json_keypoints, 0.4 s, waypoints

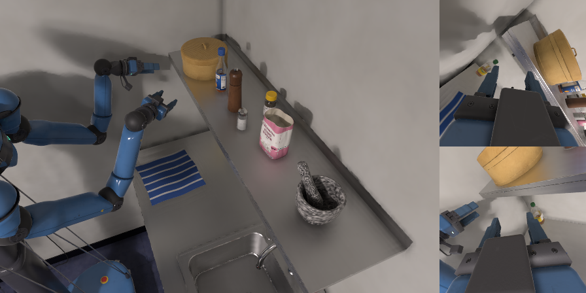R 653 186 580, 69 69 -24, 60 -72 -35, 58. L 657 420 583, 95 9 -30, 27 -73 63, 59. Camera 447 -878 1401, 26 64 -72, 92 -38 0
{"right": {"points": [570.9, 104.0, 608.4, 629.8, 214.6, 593.1, 676.6, 158.3, 566.1]}, "left": {"points": [543.7, 408.9, 619.1, 668.2, 391.5, 607.4, 646.5, 448.8, 557.6]}}

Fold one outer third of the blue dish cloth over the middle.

{"right": {"points": [552.0, 83.1, 545.9, 588.7, 194.8, 505.5, 637.9, 154.7, 491.4]}, "left": {"points": [511.9, 382.6, 559.4, 628.8, 392.9, 518.0, 594.3, 438.0, 484.5]}}
